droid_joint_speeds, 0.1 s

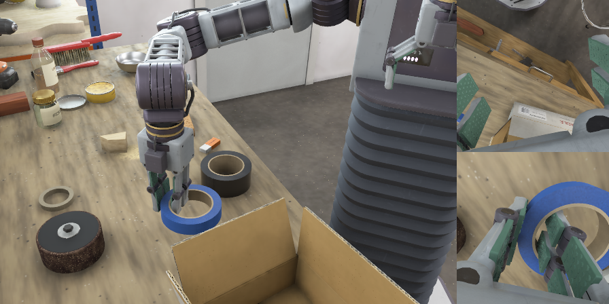R joints 51 65 -45 98 -105 100 -154, 563 -423 97, 0 0 -100, 0 100 0, 24. L joints 113 25 -84 117 -64 94 -86, 353 -26 300, 0 0 -100, 0 100 0, 112. Torso joints 381. Camera 1133 -98 645, -77 -29 -56, -36 93 1

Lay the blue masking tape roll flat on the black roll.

[-0.36, 0.64, 0.13, 0.71, 0.35, -0.26, 0.24, 0.91, 0.00, 0.01, 0.00, 0.00, 0.00, 0.00, -0.01, 0.00, 0.000]
